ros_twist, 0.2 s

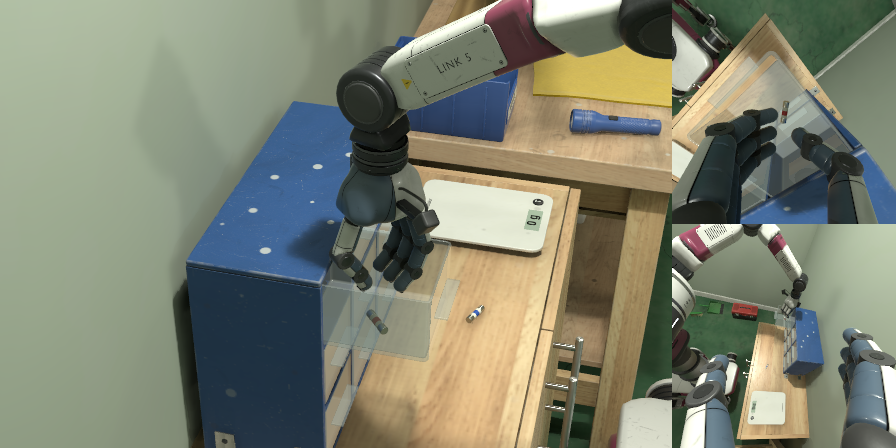R 440 -154 711, 13 81 -57, 94 8 32, 126, tips 0 -75 145, 23 74 147, 0 74 147, -23 74 147. L 568 350 281, 0 0 -100, 71 70 0, 16, tips 0 18 145, 23 -16 146, 0 -16 147, -23 -16 147. Camera 325 1346 1040, 23 -80 -56, -96 -27 -1

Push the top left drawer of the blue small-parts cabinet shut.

right_twist: {linear: {x: 0.000, y: 0.000, z: 0.000}, angular: {x: 0.00, y: 0.00, z: 0.00}}
right_gripper: {position: 0.126}
right_thumb: {thumb_x: 0.000, thumb_y: 0.000, thumb_z: 0.000}
right_index: {index_x: 0.000, index_y: 0.000, index_z: 0.000}
right_middle: {middle_x: 0.000, middle_y: 0.000, middle_z: 0.000}
right_ring: {ring_x: 0.000, ring_y: 0.000, ring_z: 0.000}
left_twist: {linear: {x: -0.053, y: -0.006, z: 0.159}, angular: {x: 0.01, y: -0.15, z: 0.00}}
left_gripper: {position: 0.016}
left_thumb: {thumb_x: 0.000, thumb_y: 0.000, thumb_z: 0.000}
left_index: {index_x: 0.000, index_y: 0.000, index_z: 0.000}
left_middle: {middle_x: 0.000, middle_y: 0.000, middle_z: 0.000}
left_ring: {ring_x: 0.000, ring_y: 0.000, ring_z: 0.000}
